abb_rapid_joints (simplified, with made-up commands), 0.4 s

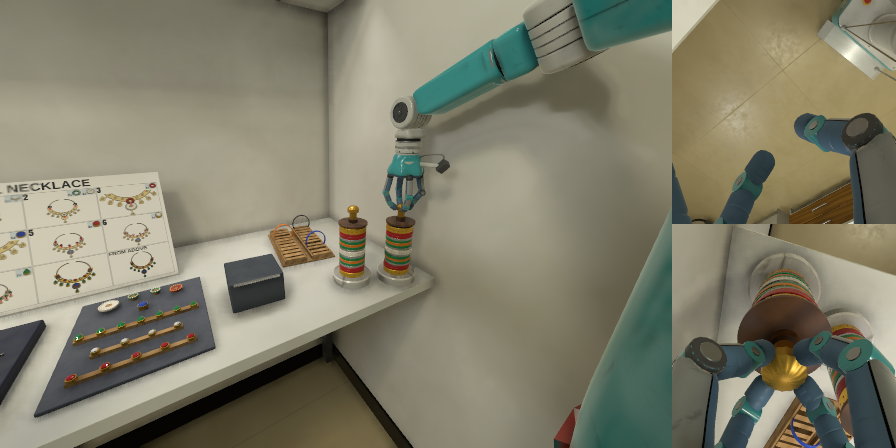R joints 72 80 -97 59 114 -68 -58, 458 -632 1004, 0 0 -100, 69 72 0, 21, tips 0 -17 122, 17 0 122, 0 18 122, -18 0 122. L joints 85 65 -51 97 -77 112 -45, 445 283 1258, 0 0 -100, -17 -99 0, 23, tips 0 18 123, 96 0 109, 0 -18 123, -96 0 109. Torso joints 559. Base. Head -46 21. Camera 141 -66 1193, 65 -67 -35, -72 -70 0
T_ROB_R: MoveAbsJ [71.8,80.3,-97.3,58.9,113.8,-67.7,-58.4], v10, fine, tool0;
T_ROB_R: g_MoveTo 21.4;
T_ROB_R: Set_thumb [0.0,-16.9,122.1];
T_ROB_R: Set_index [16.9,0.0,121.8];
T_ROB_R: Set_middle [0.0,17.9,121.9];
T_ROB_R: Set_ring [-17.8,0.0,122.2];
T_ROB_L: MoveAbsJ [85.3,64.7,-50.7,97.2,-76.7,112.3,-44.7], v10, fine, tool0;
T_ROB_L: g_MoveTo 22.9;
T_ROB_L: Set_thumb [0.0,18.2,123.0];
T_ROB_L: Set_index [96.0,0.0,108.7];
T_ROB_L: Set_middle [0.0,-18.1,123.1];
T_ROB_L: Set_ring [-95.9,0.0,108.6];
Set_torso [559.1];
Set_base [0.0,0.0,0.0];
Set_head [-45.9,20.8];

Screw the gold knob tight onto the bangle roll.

T_ROB_R: MoveAbsJ [74.4,79.6,-103.0,58.4,117.2,-66.1,-8.7], v60, fine, tool0;
T_ROB_R: g_MoveTo 6.3;
T_ROB_R: Set_thumb [0.0,2.0,110.2];
T_ROB_R: Set_index [-9.0,0.0,104.9];
T_ROB_R: Set_middle [0.0,-10.2,103.3];
T_ROB_R: Set_ring [10.1,0.0,103.7];
T_ROB_L: MoveAbsJ [85.4,64.6,-50.7,97.1,-76.8,112.3,-44.7], v10, fine, tool0;
T_ROB_L: g_MoveTo 23.1;
T_ROB_L: Set_thumb [0.0,18.3,123.0];
T_ROB_L: Set_index [96.1,0.0,108.6];
T_ROB_L: Set_middle [0.0,-18.1,123.0];
T_ROB_L: Set_ring [-95.3,0.0,109.5];
Set_base [-0.2,0.0,0.0];
Set_head [-45.8,20.8];
